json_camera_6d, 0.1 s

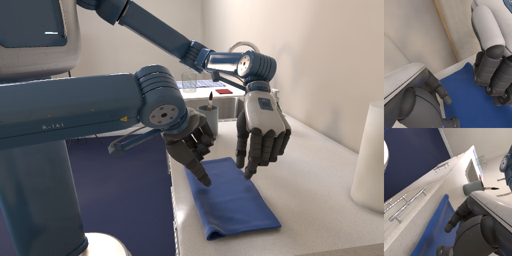R 25 113 617, 50 79 36, -17 -31 93, 18, tips 21 39 177, 22 93 178, 9 62 105, -14 57 94, -30 55 84. L 134 100 631, -18 94 28, -16 -31 94, 18, tips 21 -39 176, 22 -94 178, 9 -62 106, -14 -57 93, -31 -55 85. Camera 1282, -3 -94 -33
{"right": {"position": [0.025, 0.113, 0.617], "rotation": [-0.848, 0.530, 0.024, -0.169, -0.313, 0.935], "gripper": 0.018, "thumb": [0.021, 0.039, 0.177], "index": [0.022, 0.093, 0.178], "middle": [0.009, 0.062, 0.105], "ring": [-0.014, 0.057, 0.094], "little": [-0.030, 0.055, 0.084]}, "left": {"position": [0.134, 0.100, 0.631], "rotation": [-0.970, -0.122, -0.210, -0.164, -0.310, 0.936], "gripper": 0.018, "thumb": [0.021, -0.039, 0.176], "index": [0.022, -0.094, 0.178], "middle": [0.009, -0.062, 0.106], "ring": [-0.014, -0.057, 0.093], "little": [-0.031, -0.055, 0.085]}}

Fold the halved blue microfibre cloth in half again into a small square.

{"right": {"position": [0.021, 0.118, 0.619], "rotation": [-0.847, 0.531, 0.017, -0.178, -0.313, 0.933], "gripper": 0.018, "thumb": [0.021, 0.038, 0.177], "index": [0.021, 0.094, 0.178], "middle": [0.009, 0.062, 0.105], "ring": [-0.014, 0.057, 0.094], "little": [-0.030, 0.056, 0.084]}, "left": {"position": [0.130, 0.106, 0.634], "rotation": [-0.969, -0.120, -0.215, -0.168, -0.314, 0.934], "gripper": 0.018, "thumb": [0.021, -0.039, 0.177], "index": [0.021, -0.095, 0.178], "middle": [0.009, -0.062, 0.105], "ring": [-0.014, -0.057, 0.093], "little": [-0.030, -0.055, 0.084]}}
